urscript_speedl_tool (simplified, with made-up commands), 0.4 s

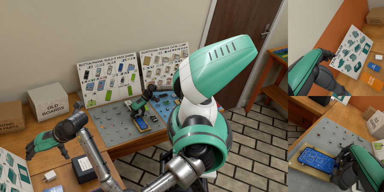R 90 1260 1262, 5 98 -17, -91 -2 -41, 5, tips 17 32 106, 19 58 108, 7 45 63, -10 42 56, -22 42 51. L -243 805 600, 0 100 0, 100 0 -9, 96, tips 15 12 123, 21 -106 124, 4 -106 125, -13 -107 122, -28 -104 102. Base. Camera 2098, 7 64 76, 99 -11 0

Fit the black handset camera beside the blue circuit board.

right: speedl(in_tool([0.003, 0.000, -0.016, 0.00, 0.00, 0.00]), a=5)
right: rq_move(241)
right: set_thumb([0.000, 0.005, 0.000])
right: set_index([-0.002, 0.007, 0.000])
right: set_middle([0.000, -0.001, 0.011])
right: set_ring([0.000, -0.003, 0.006])
right: set_little([0.000, -0.003, 0.007])
left: speedl(in_tool([0.000, 0.000, 0.000, 0.00, 0.00, 0.00]), a=5)
left: rq_move(0)
left: set_thumb([0.000, 0.000, 0.000])
left: set_index([0.000, 0.000, 0.000])
left: set_middle([0.000, 0.000, 0.000])
left: set_ring([0.000, 0.000, 0.000])
left: set_little([0.000, 0.000, 0.000])
set_base([0.000, 0.000, 0.000])
